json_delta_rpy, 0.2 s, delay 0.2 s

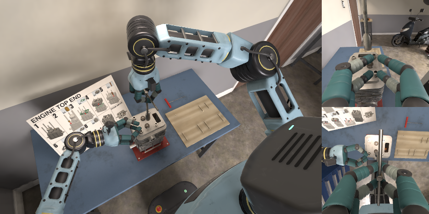R 438 55 474, 1 -1 -100, 3 -100 1, 0, tips 19 3 126, 19 9 132, -19 8 132, -19 3 125. L 426 104 300, -9 -96 -26, -100 9 0, 6, tips 19 12 129, 19 -10 129, -19 -12 129, -19 11 129. Base. Camera 144 194 923, 44 -31 -84, -50 -86 6

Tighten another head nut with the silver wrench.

{"right": {"position": {"x": -1.4, "y": 1.4, "z": -0.6}, "rotation": {"roll": -0.3, "pitch": 0.6, "yaw": -0.6}}, "left": {"position": {"x": -0.1, "y": 0.0, "z": 0.5}, "grip": 0.09, "thumb": {"thumb_x": 0.0, "thumb_y": 11.2, "thumb_z": 4.6}, "index": {"index_x": 0.0, "index_y": -16.8, "index_z": 7.9}, "middle": {"middle_x": 0.0, "middle_y": -15.3, "middle_z": 7.4}, "ring": {"ring_x": 0.0, "ring_y": 16.5, "ring_z": 7.0}}}
